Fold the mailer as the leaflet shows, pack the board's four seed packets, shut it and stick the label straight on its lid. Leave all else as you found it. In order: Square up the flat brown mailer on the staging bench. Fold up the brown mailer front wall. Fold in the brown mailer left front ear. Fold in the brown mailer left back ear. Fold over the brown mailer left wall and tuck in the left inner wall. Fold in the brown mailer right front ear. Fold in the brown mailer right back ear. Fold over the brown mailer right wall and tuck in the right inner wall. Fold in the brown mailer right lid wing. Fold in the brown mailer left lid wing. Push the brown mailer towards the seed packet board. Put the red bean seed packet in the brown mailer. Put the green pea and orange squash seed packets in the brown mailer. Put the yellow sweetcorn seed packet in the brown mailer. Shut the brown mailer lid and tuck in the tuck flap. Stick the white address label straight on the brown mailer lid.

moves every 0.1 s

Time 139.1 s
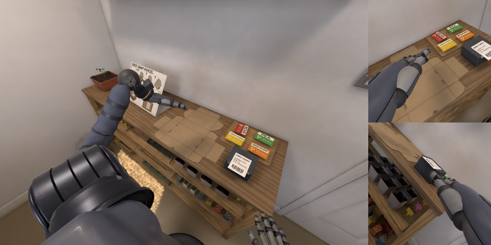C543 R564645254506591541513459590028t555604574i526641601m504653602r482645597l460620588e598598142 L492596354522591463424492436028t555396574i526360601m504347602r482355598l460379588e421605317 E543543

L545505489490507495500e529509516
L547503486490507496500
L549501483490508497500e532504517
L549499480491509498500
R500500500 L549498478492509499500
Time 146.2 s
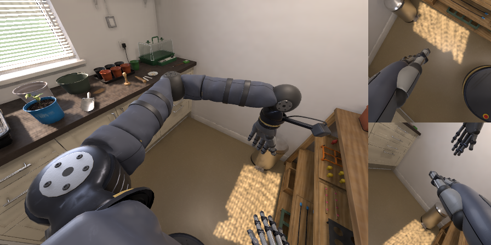C543 R564645254506591540513459590028t555604574i526641601m504653602r482645597l460620588e598599143 L565601313452581466434441453028t555396574i526360601m504347602r482355598l460379588e496552347 E543543

L501500500 B501499524
L500499499 B500499519
R500500499 B500499512
hold
R501500499 B505499501
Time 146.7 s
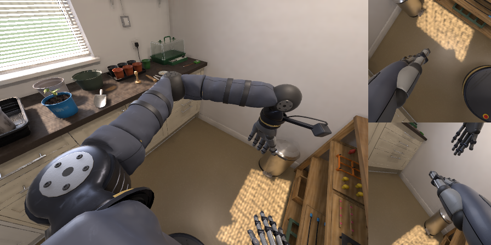C543 R564645254506591540513459590028t555604574i526641601m504653602r482645597l460620588e598599143 L565601313452581466434441453028t555396574i526360601m504347602r482355598l460379588e496552347 E543543

B513499500
B523499503
L503502502 B533499508
B542500511
B550501512
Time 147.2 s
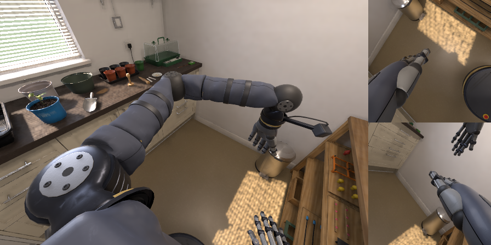C543 R564645254506591541513459590028t555604574i526641601m504653602r482645597l460620588e598598143 L565601313452581467434441453028t555396574i526360601m504347602r482355598l460379588e496552347 E543543

B556501511
B562501508
B565501508
B567502507
B567502507
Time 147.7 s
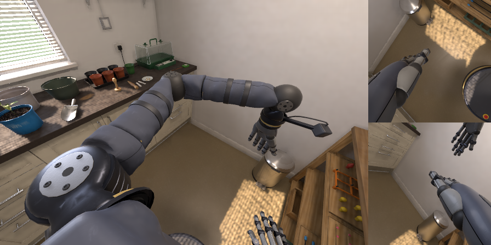C543 R564645254506591541513459590028t555604574i526641601m504653602r482645597l460620588e598598143 L565601313452581466434441453028t555396574i526360601m504347602r482355598l460379588e496552347 E543543

B566502504
B562502502
B558502501
B551502500
B544502499
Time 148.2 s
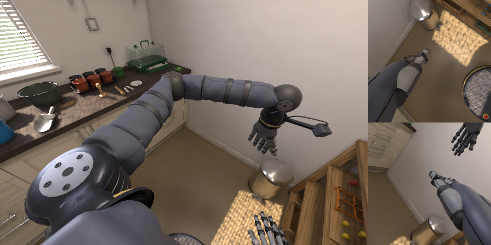C543 R564645254506591540513459590028t555604574i526641601m504653602r482645597l460620588e597598142 L565601313452581466434441453028t555396574i526360601m504347602r482355598l460379588e496552346 E543543

B535502498
B525502497
B515502496
B505502495
B500502493
